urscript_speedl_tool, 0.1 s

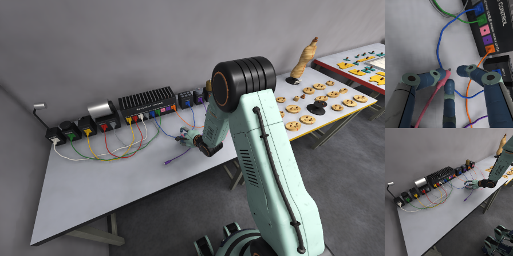R -50 649 527, -51 54 67, 53 -42 74, 17, tips 0 -14 146, 20 12 147, -10 7 146. Base. Camera 681, 0 75 67, 100 0 0

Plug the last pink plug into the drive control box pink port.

speedl(in_tool([0.009, 0.039, 0.046, -0.04, -0.03, 0.04]), a=5)
rq_move(251)
set_thumb([0.000, 0.000, 0.000])
set_index([0.000, 0.000, 0.000])
set_middle([0.000, 0.000, 0.000])
set_base([0.000, 0.000, 0.00])
